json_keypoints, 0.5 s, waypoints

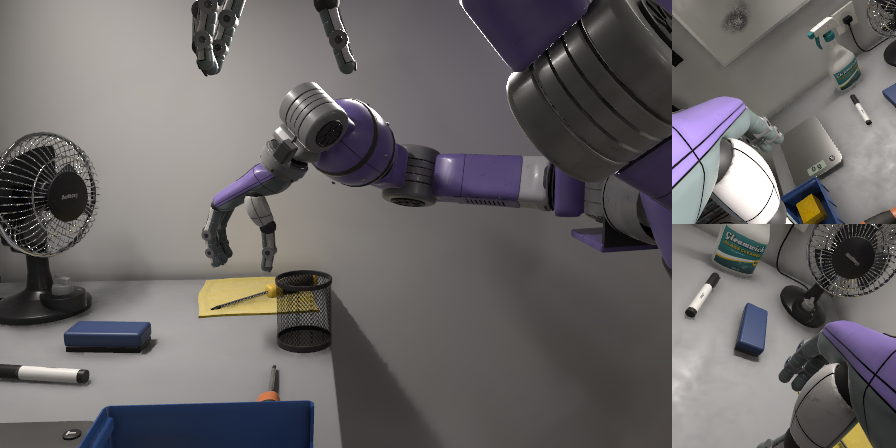R 624 -154 131, 0 -1 -100, 92 -40 0, 60, tips 15 9 125, 21 84 125, 4 85 125, -13 85 121. L 557 111 384, 0 0 -100, -100 0 0, 96, tips 15 12 123, 21 -106 124, 4 -106 125, -13 -107 122. Camera 537 657 354, -5 -98 -21, -100 5 0
{"right": {"points": [624.9, -153.8, 251.4, 587.7, -138.3, 131.5, 661.2, -170.5, 131.3], "thumb": [15.3, 9.2, 124.7], "index": [21.0, 84.4, 125.1], "middle": [3.7, 84.5, 125.5], "ring": [-12.8, 85.5, 121.2]}, "left": {"points": [557.1, 110.9, 504.1, 499.1, 110.7, 384.1, 615.1, 110.9, 384.1], "thumb": [15.0, 12.0, 123.1], "index": [21.1, -105.7, 124.2], "middle": [4.0, -106.2, 125.3], "ring": [-12.5, -106.9, 121.5]}}

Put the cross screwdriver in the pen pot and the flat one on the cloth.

{"right": {"points": [593.3, 32.0, 210.5, 552.5, 33.7, 90.7, 633.1, 29.4, 90.4], "thumb": [15.3, 9.3, 124.7], "index": [21.0, 84.5, 125.1], "middle": [3.8, 83.6, 125.3]}, "left": {"points": [557.2, 111.0, 503.7, 499.1, 110.9, 383.8, 615.1, 111.0, 383.7]}}
